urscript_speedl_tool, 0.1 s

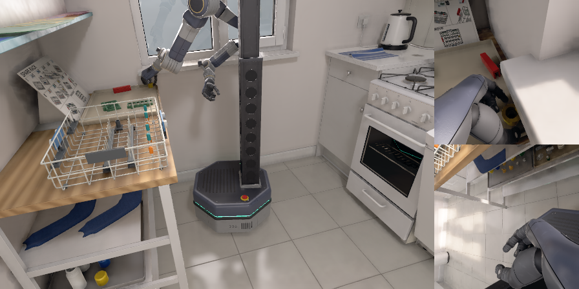R -38 500 1404, 58 22 -78, -68 67 -31, 12, tips 15 27 124, 15 66 125, 7 43 74, -10 41 66, -21 39 60. L -449 470 1640, -12 86 50, 97 0 24, 31, tips 15 -15 124, 15 -78 125, 6 -44 75, -10 -40 66, -21 -39 60. Base. Camera 1328, -3 50 87, 100 6 0

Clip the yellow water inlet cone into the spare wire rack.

speedl(in_tool([0.000, 0.000, 0.000, 0.00, 0.00, 0.00]), a=5) # right
rq_move(222) # right
set_thumb([0.000, 0.000, 0.000]) # right
set_index([0.000, 0.000, 0.000]) # right
set_middle([0.000, 0.000, 0.000]) # right
set_ring([0.000, 0.000, 0.000]) # right
set_little([0.000, 0.000, 0.000]) # right
speedl(in_tool([0.000, 0.000, 0.000, 0.00, 0.00, 0.00]), a=5) # left
rq_move(172) # left
set_thumb([0.000, 0.000, 0.000]) # left
set_index([0.000, 0.000, 0.000]) # left
set_middle([0.000, 0.000, 0.000]) # left
set_ring([0.000, 0.000, 0.000]) # left
set_little([0.000, 0.000, 0.000]) # left
set_base([0.000, 0.000, 0.00])
